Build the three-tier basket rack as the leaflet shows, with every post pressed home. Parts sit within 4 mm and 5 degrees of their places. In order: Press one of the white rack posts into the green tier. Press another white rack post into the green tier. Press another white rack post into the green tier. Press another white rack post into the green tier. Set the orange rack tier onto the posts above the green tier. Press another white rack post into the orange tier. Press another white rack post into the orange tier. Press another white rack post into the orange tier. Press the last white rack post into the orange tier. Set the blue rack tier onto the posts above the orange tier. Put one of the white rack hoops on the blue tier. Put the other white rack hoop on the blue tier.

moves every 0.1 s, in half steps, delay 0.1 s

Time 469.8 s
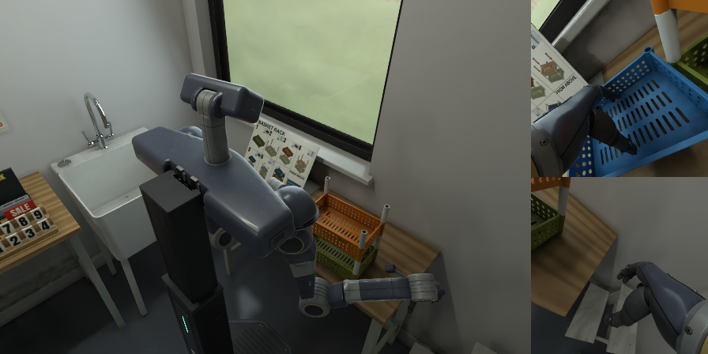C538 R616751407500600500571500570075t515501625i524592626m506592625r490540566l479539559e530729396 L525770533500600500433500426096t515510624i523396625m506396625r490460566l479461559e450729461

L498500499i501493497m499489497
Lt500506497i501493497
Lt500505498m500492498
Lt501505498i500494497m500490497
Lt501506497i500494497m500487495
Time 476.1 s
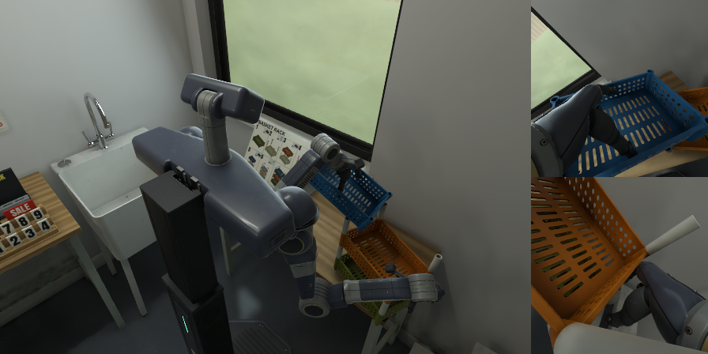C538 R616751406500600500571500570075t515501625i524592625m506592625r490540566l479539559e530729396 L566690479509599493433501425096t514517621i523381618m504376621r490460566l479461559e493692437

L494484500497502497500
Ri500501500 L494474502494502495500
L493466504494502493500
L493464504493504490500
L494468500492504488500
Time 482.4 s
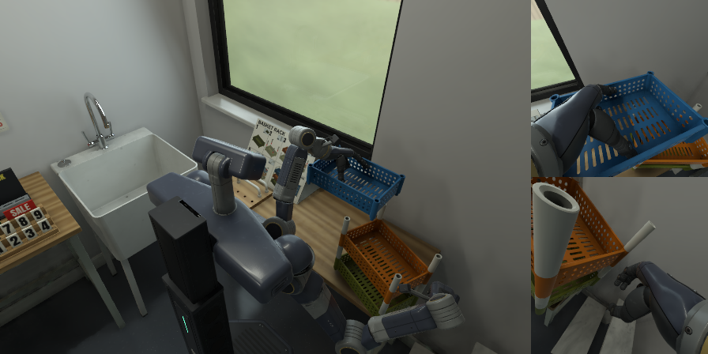C538 R620743397505598518555483582037t515521624i524573625m506573625r490540566l479539559e557754374 L568677474541584465427508432096t513517621i523381618m505376621r490460566l479461559e504699438

R489522499522474489500e476510482
R488526501522474491500e477510484
R487528504522474491500e480508487
R485526504522474491500e482506489
R485526504522474491500e486502487
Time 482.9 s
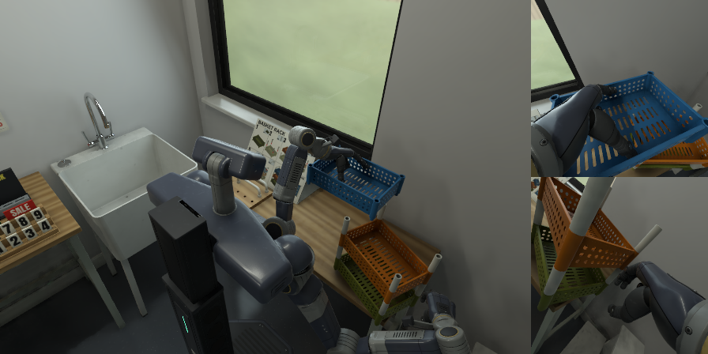C538 R618750398506592540530461587040t515519625i524574625m506575625r490540566l479539560e550756370 L568677474541584465427508432096t513517621i523381618m505376621r490460566l479461559e504699438

R487526504522474491500e494500493
R487526504522474491500e498498494
R487526506521474492500e501494489
R489526505521474492500e504490486
R487526506522474491500e511486487
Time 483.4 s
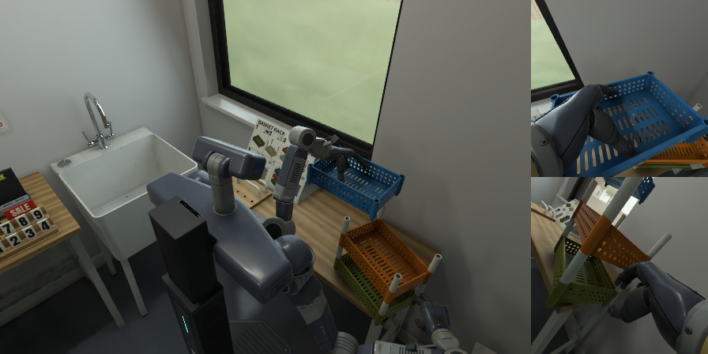C538 R615757400500581559505441581040t515519625i524574625m506575625r490540566l479539560e548756367 L568677474541584465427508432096t513517621i523381618m505376621r490460566l479461559e504699438

R489526505522474491500e516482489
R489524505521476492500e519480488
R491520505517478493500e520474482
R491516505513484494500e517472479
R493512504509490495500e513474480
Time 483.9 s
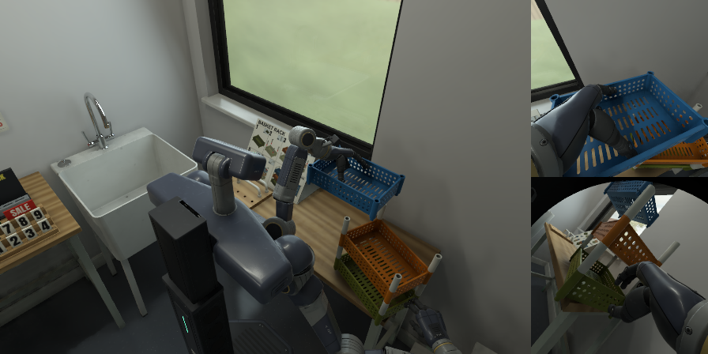C538 R612764402490568573483427566040t515519625i524574625m506575625r490540566l479539560e552751363 L568677474541584465427508432096t513517621i523381618m505376621r490460566l479461559e504699438

Re509484489
R498500501500498500500
hold
hold
hold
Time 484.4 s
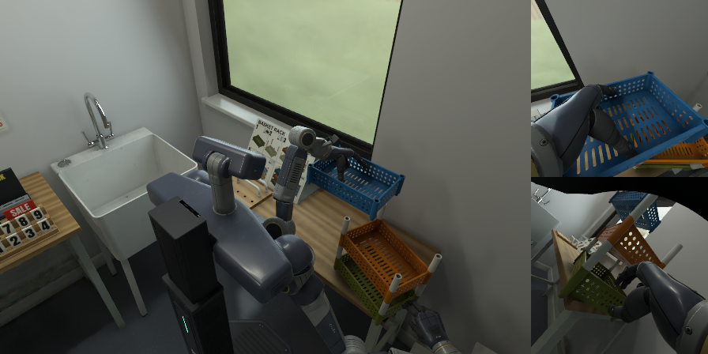C538 R612766402487565575478424562040t515519625i524574625m506575625r490540566l479539560e553748361 L568677474541584465427508432096t513517621i523381618m505376621r490460566l479461559e504699437

hold
R494498502
hold
R494496502
R496496501
hold
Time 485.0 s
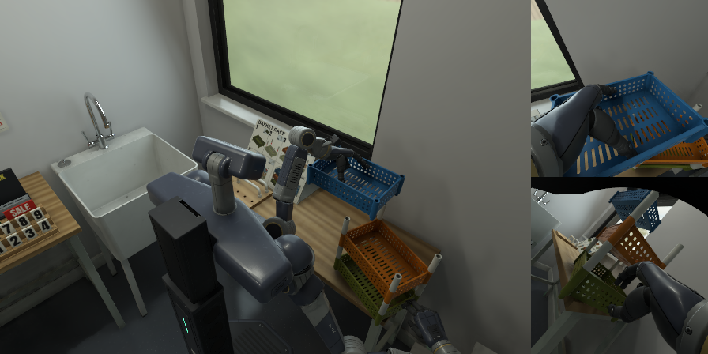C538 R611766403487565575478424562040t515519625i524574625m506575625r490540566l479539560e553748361 L568677474541584465427508432096t513517621i523381618m505376621r490460566l479461559e504699437

hold
R502498506
R503500512501498498500
R497502518
R488502522
R484502523
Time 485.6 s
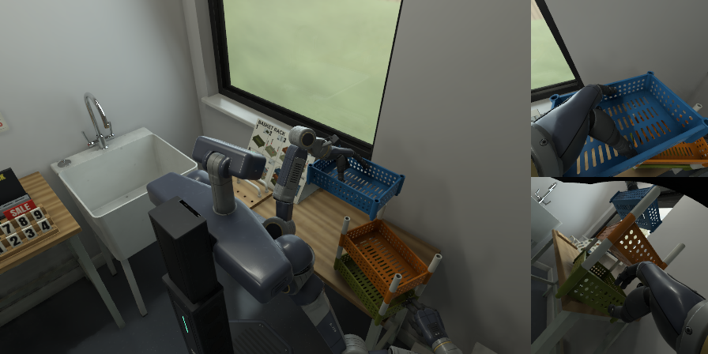C538 R612766405487565575477424561040t515519625i524574625m506575625r490540566l479539560e554749362 L568677474541584465427508432096t513517621i523381618m505376621r490460566l479461559e504699437

R484504523
R487508520
R489512518
R492514515
R493516512
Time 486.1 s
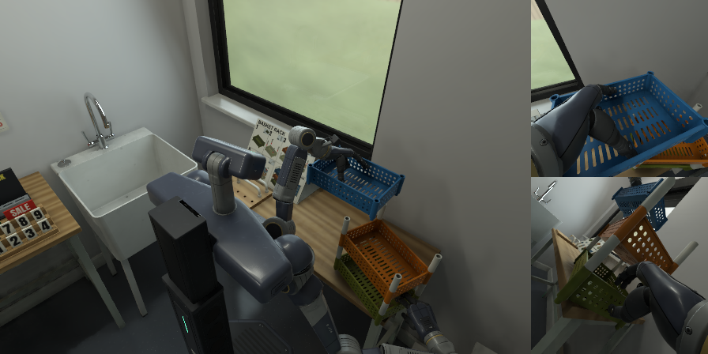C538 R609768411487565575477424561040t515519625i524574625m506575625r490540566l479539560e550753364 L568677474541584465427508432096t513517621i523381618m505376621r490460566l479461559e504699437

hold
hold
hold
Rt500506500i500495500m500495500
hold
Ri500495500
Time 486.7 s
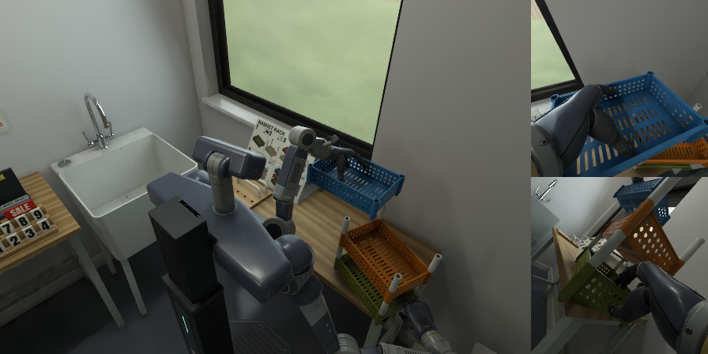C538 R608771412487565575477424561038t515520625i524573625m506574625r490540566l479539560e549754365 L568677474541584465427508432096t513517621i523381618m505376621r490460566l479461559e504699437

Rt500505500i500495500m500495500
Rt500505500i500495500
Ri500495500m500495500
Rt499505500i500495500m500495500
Rt499505500i500495500m500495500
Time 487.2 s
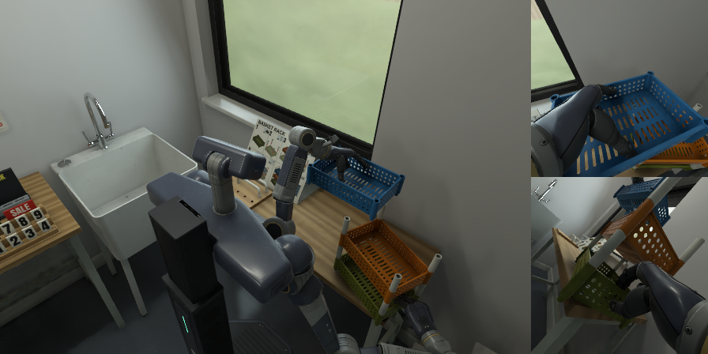C538 R608771412487565575477424561022t516529625i524565625m506566625r490540566l479539560e549754365 L568677474541584465427508432096t513517621i523381618m505376621r490460566l479461559e504699437

Rt500505500i500495500m500501500
Rt500505500i500494500m500501500
Rt500505500i500500499
Rt500505500
Rt500505500
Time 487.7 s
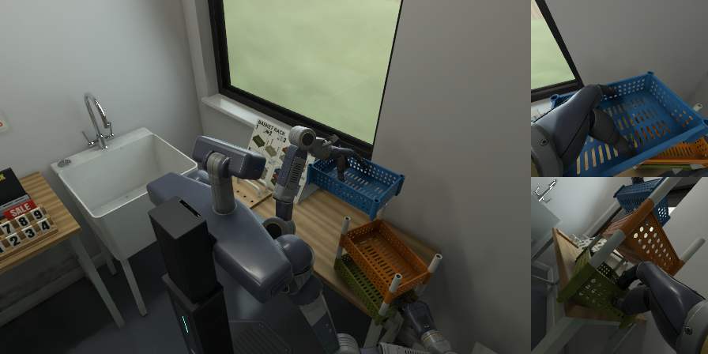C538 R608770413487565575477424561012t515536625i524560626m506565626r490540566l479539560e549754365 L568677474541584465427508432096t513517621i523381618m505376621r490460566l479461559e504699437

Rt500504499i499497500m500498499
Rt501511495i499492498m500493497r500500497l500500498
R496498501t502519492i498487497m500489496
R496496501498500501500t503521491i498487496m499489496r500500497l501500497
R496490499496500499500r500500497l501501497
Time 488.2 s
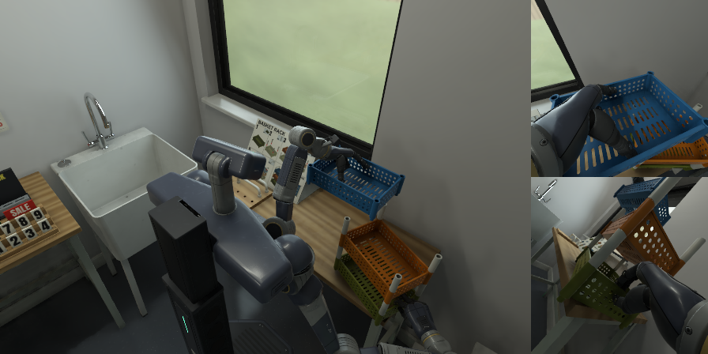C538 R608771413487565575477425562005t515540624i524559625m507562625r490540564l479539558e549754365 L568677474541584465427508432096t513517621i523381618m505376621r490460566l479461559e504699437

R496484501495502497500r500500497
R495478504495502497500r500500497l500500498e495500489
R492474507494500495500r500500497l500500498
R491472505494498495500
R493476504495500497500r500501497l500500498
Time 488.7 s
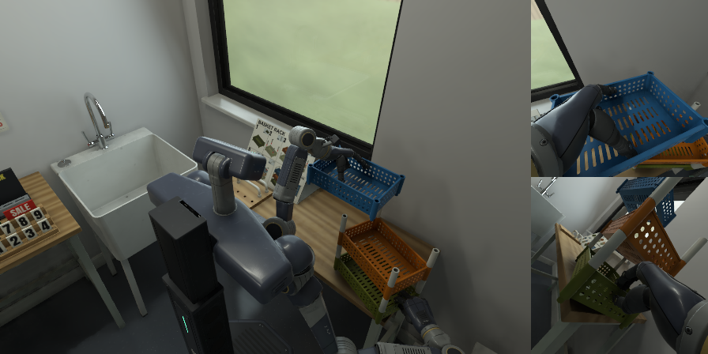C538 R607767413490570570475430567005t514540624i524558625m506561625r490540560l479540554e548754363 L568677474541584465427507432096t513517621i523381618m505376621r490460566l479461559e504699438

R497482503
Rr500501498l500501498
R498494501
hold
Rr500501499l500501499
hold
R495494506500498500500
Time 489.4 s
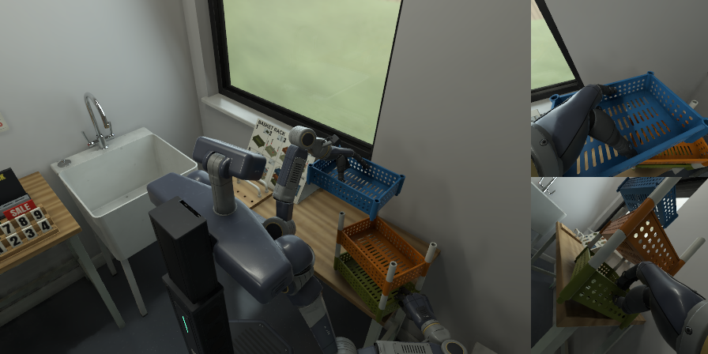C538 R607764414491572569475431568005t514540624i524558625m506562625r490542557l479541552e547754362 L568677474541584465427508432096t513517621i523381618m505376621r490460566l479461559e504699438

R494492514
R493492525500496500500
R490496532502494499500
R489498541502494499500
R490498551502494499500
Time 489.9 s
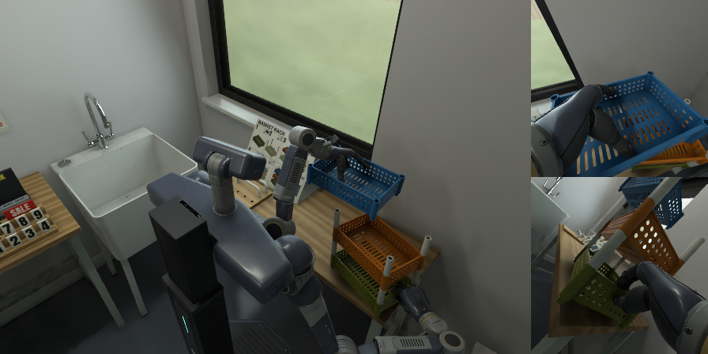C538 R606763419489573568473432568005t514540624i524558625m506562625r490542556l479541551e548754364 L568677474541584465427508432096t513517621i523381618m505376621r490460566l479461559e504699438

R488496558502492499500
R484496561502492499500e513500515
R483496563502492501500
R483496563502492501500
R481496564502490499500
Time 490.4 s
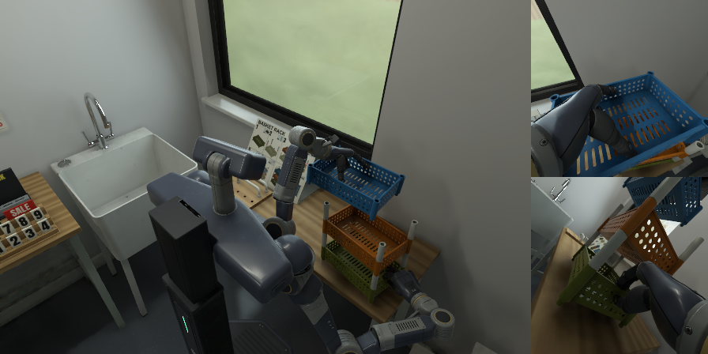C538 R603764437483573567467432566005t513540624i523557625m506562625r490542556l479541551e550756369 L568677474541584465427508432096t513517621i523381618m505376621r490460566l479461559e504699438

R480496562502490499500
R479498558502492501500
R480500552502494501500t506520492r499501499
R482500545502494501500
R483500540504494501500e510498512
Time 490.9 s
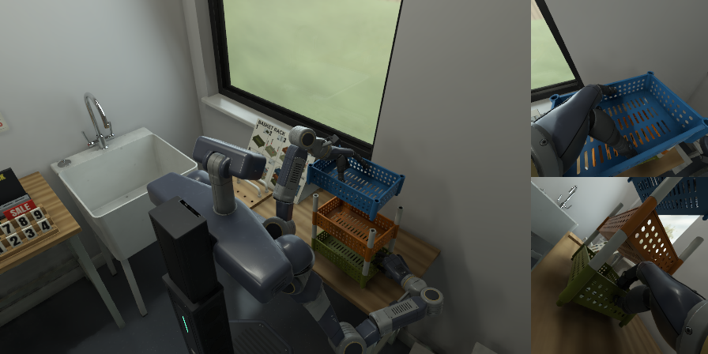C538 R598764453477572565462432563004t514540624i523557625m506562625r490543556l479541551e553757375 L568677474541584465427508432096t513517621i523381618m505376621r490460566l479461559e504699437

R485502535504496501500
R486502529502496501500
R488502522503496503500
R492502517505498503500
R495504510505498503500
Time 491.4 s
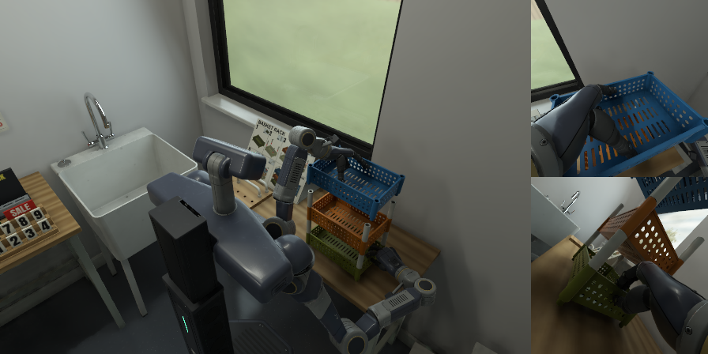C538 R595765461474571565460431560004t514540624i523557625m506562625r489543556l478541551e555757379 L568677474541584465427508432096t513517621i523381618m505376621r490460566l479461559e504699437

R495504506505498503500
R495502504
hold
hold
hold
L502504514498502499500
